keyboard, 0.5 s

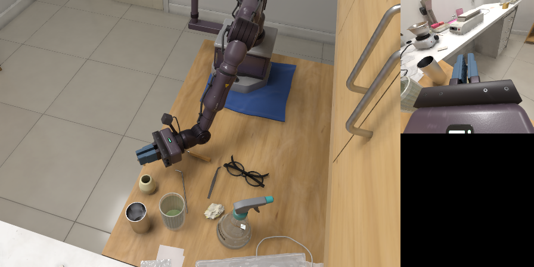R -148 718 444, -90 4 -43, -43 0 90, 7. Camera 845, 2 81 59, 100 -2 0

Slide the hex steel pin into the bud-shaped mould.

> d2 f22 s34 x7
